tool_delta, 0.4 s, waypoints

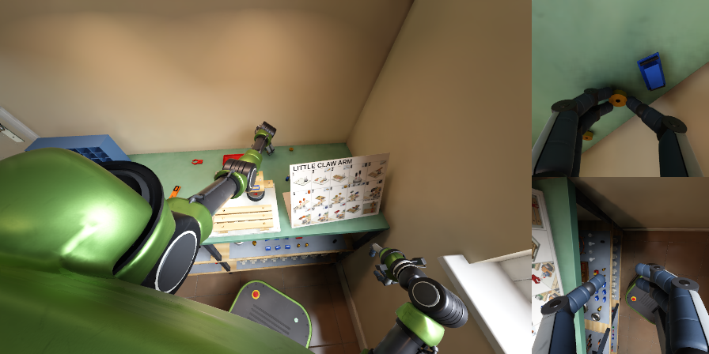R 385 673 138, 13 97 22, 21 19 -96, 41, tips 0 -30 145, 12 28 147, -12 29 147. L 14 757 787, 23 96 16, -56 0 83, 17, tips 0 16 145, 12 -19 146, -12 -17 147. Base. Camera 1577, 0 79 61, 100 0 0

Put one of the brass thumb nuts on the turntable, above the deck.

R500501501500500501499t500501500i500500500m500501500 L504495491500501500484t500492497i500506498m500508498 B500500500
